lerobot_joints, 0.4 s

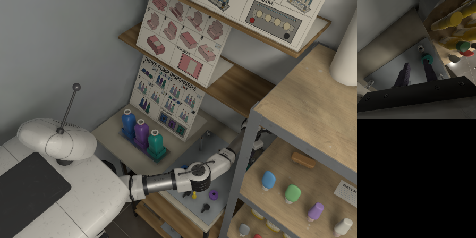R joints 47 94 -93 50 -86 91 -157, 873 -256 98, 0 -2 -100, -33 -94 2, 34. Torso joints 591. Base. Camera 5 -603 1423, 46 43 -78, 67 -74 -1
{"j1.pos": 46.8, "j2.pos": 94.0, "j3.pos": -92.6, "j4.pos": 50.2, "j5.pos": -86.4, "j6.pos": 90.6, "j7.pos": -157.2, "grip.pos": 31, "t1.pos": 590.9, "forward.pos": 0.0, "left.pos": 0.0, "turn_left.pos": 0.0}

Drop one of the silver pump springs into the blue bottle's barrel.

{"j1.pos": 43.9, "j2.pos": 91.1, "j3.pos": -93.3, "j4.pos": 40.8, "j5.pos": -86.5, "j6.pos": 89.2, "j7.pos": -163.4, "grip.pos": 31, "t1.pos": 590.9, "forward.pos": 0.0, "left.pos": 0.0, "turn_left.pos": 0.0}
